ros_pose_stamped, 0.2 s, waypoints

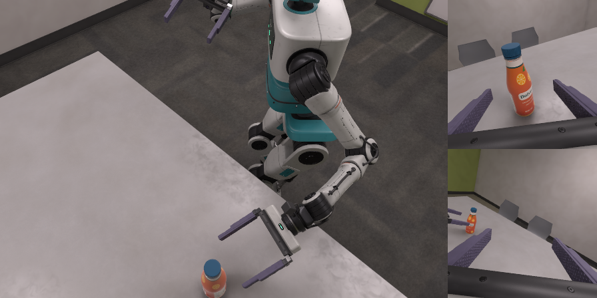R 395 94 457, 40 89 -23, 91 -35 23, 128. L 238 658 145, 81 46 -36, 49 -87 -2, 128. Camera 254 897 996, 3 -57 -82, -100 -5 0
right_pose: {position: {x: 0.3952, y: 0.0942, z: 0.4573}, orientation: {x: -0.602, y: -0.502, z: -0.558, w: 0.274}}
right_gripper: {position: 0.1280}
left_pose: {position: {x: 0.2378, y: 0.6585, z: 0.1452}, orientation: {x: -0.799, y: -0.202, z: -0.545, w: 0.151}}
left_gripper: {position: 0.1280}

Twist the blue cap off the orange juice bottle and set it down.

right_pose: {position: {x: 0.3952, y: 0.0941, z: 0.4572}, orientation: {x: -0.602, y: -0.502, z: -0.558, w: 0.274}}
left_pose: {position: {x: 0.2266, y: 0.6571, z: 0.1341}, orientation: {x: -0.808, y: -0.213, z: -0.531, w: 0.141}}
